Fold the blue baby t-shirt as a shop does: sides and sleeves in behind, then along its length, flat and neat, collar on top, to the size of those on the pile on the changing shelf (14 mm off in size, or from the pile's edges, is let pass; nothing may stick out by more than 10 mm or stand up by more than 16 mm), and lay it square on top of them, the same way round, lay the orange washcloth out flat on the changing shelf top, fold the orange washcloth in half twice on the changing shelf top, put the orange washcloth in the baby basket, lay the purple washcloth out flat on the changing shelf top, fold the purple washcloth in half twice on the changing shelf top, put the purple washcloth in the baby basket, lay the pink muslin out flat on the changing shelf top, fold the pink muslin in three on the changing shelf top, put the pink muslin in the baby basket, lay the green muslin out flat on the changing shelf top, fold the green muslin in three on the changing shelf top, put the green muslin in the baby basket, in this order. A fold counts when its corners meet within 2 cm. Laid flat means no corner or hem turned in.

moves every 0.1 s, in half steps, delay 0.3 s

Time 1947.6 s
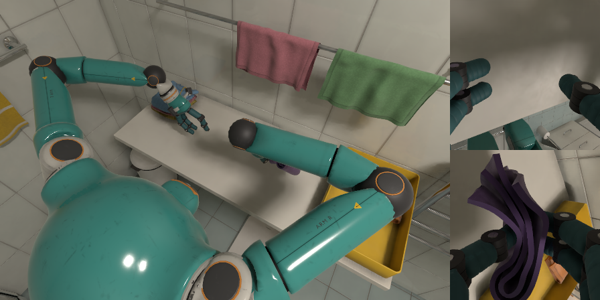C552 R543658369554577534569436534007t500488644i512513646m488513646e572606306 L474673408553582480570444456060t500539645i512462647m488463647e370612409

R560500457500532500500e509476460
R560498457500534500500e509484460
R562498456499534498500
R563502455497534500500
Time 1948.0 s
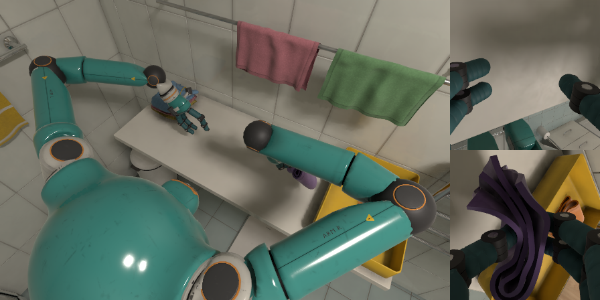C552 R558658358561577520575436515007t500488644i512512646m488513646e575600295 L474673408553582480570444456060t500539645i512462647m488463647e370612409

R563502457500532500500
R563498457500532500500
R563498457500534500500
R563500457500534500500
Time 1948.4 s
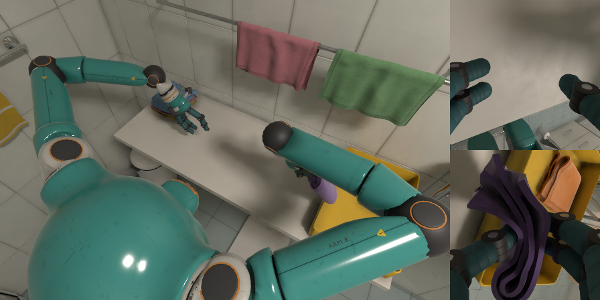C552 R571657348564577503577436496007t500489644i512512646m488513646e578600286 L474673408553582480570444456060t500539645i512462647m488463647e370611409

R563500457499532498500
R562500459499532498500
R563504460502526499500
R563508460502518499500e502496460
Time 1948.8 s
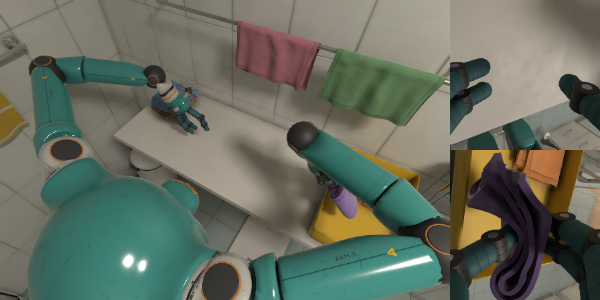C552 R585657338563577488574436478007t500489644i512512646m488513645e579601278 L474673408553582480570444456060t500539645i512462647m488463647e370611409

R560516460500514500500e502500460
R560520463500512500500
R561524461500514500500
R558526464500514500500
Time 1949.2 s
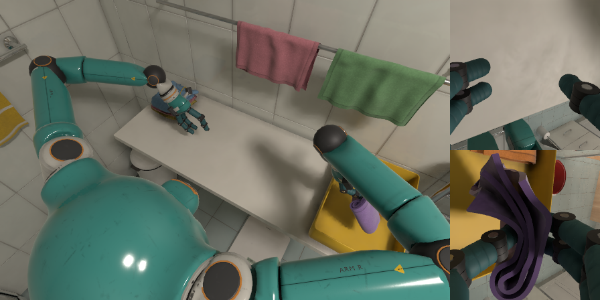C552 R598659328560577477568436465007t500489644i512512646m488513645e580602270 L474673408553582480570444456060t500539645i512462647m488463647e370611409

R535516477
R512504493
R500498500
hold
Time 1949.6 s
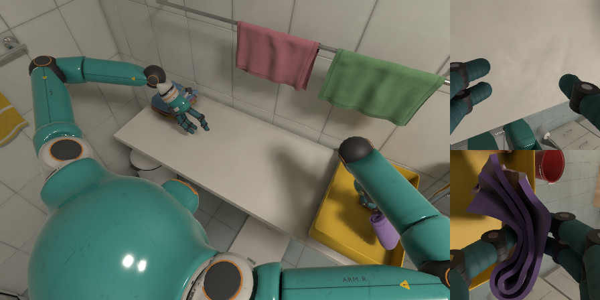C552 R609663321557577472565436460007t500489644i512512646m488513645e580604265 L474673408553582480570444456060t500539645i512462647m488463647e370611409

hold
hold
hold
hold
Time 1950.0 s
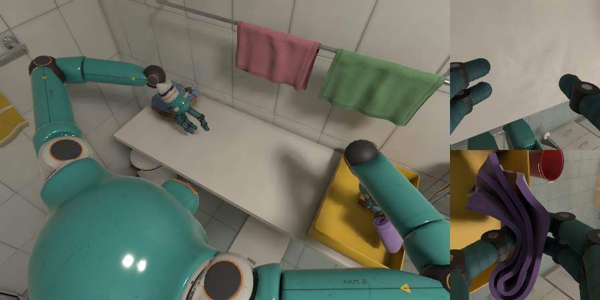C552 R611664320557577471565436459007t500489644i512512646m488513645e580604264 L474673408553582480570444456060t500539645i512462647m488463647e370611409

hold
hold
hold
hold
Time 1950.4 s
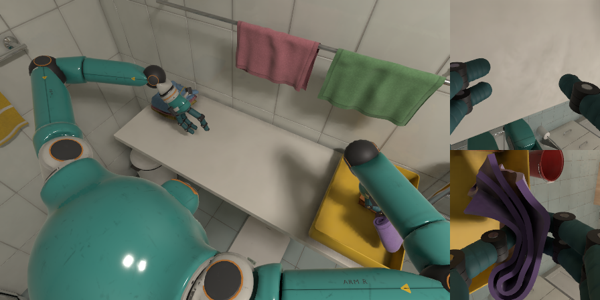C552 R611664320557577471565436459007t500489644i512512646m488513645e580604264 L474673408553582480570444456060t500539645i512462647m488463647e370611409

hold
hold
hold
hold
